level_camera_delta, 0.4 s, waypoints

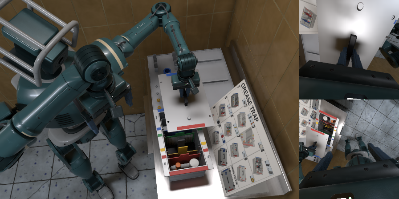R -144 582 349, 0 100 0, -72 0 -69, 110. L 90 918 647, 1 100 1, -99 1 -11, 16. Base. Camera 1144, -6 83 56, 100 7 0

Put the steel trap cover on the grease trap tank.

R499500500500500500500 L477501357499498500485 B500500500
